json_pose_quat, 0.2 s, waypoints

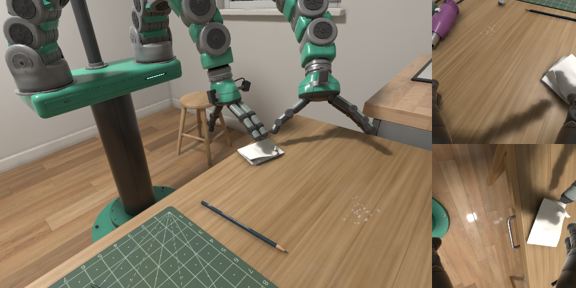R 659 35 770, 28 -3 -96, 95 -13 29, 126, tips 0 -102 125, 12 100 130, -12 100 130. L 846 124 799, 39 -52 -76, -86 -51 -10, 126, tips 0 103 126, 12 -102 129, -12 -102 129. Camera 1058 -408 1099, -63 59 -51, 71 70 -6
{"right": {"position": [0.659, 0.035, 0.770], "rotation": [0.108, 0.744, 0.652, 0.097], "gripper": 0.126, "thumb": [0.000, -0.102, 0.125], "index": [0.012, 0.100, 0.130], "middle": [-0.012, 0.100, 0.130]}, "left": {"position": [0.846, 0.124, 0.799], "rotation": [0.130, 0.806, -0.480, 0.320], "gripper": 0.126, "thumb": [0.000, 0.103, 0.126], "index": [0.012, -0.102, 0.129], "middle": [-0.012, -0.102, 0.129]}}

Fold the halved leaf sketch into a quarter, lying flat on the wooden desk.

{"right": {"position": [0.669, 0.019, 0.771], "rotation": [0.096, 0.728, 0.673, 0.091], "index": [0.012, 0.101, 0.129], "middle": [-0.012, 0.101, 0.129]}, "left": {"position": [0.836, 0.115, 0.787], "rotation": [0.131, 0.807, -0.482, 0.315], "index": [0.012, -0.102, 0.128], "middle": [-0.012, -0.102, 0.128]}}
